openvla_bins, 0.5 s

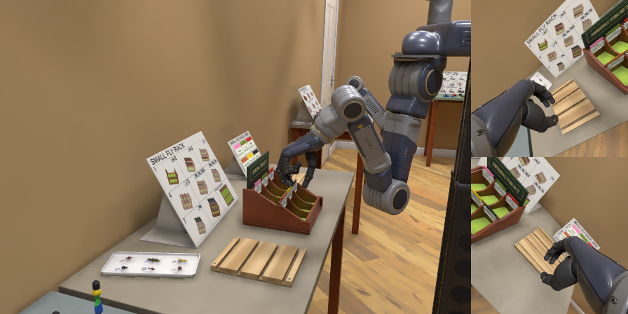R 358 -81 1642, 1 96 26, -99 -2 10, 24, tips 15 27 124, 24 66 125, 7 66 125, -10 40 66, -21 39 59. L 158 63 1028, 0 96 27, 93 10 -36, 24, tips 15 -27 125, 23 -66 126, 6 -66 126, -10 -41 66, -22 -40 59. Base. Camera 576, 0 -96 -26

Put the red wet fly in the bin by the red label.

128 128 128 128 128 128 63 128 128 128 128 128 128 128 128 128 128 128 128 128 128 128 129 135 124 128 128 128 63 128 128 128 128 128 128 128 128 128 128 128 128 128 128 128 128 128 128
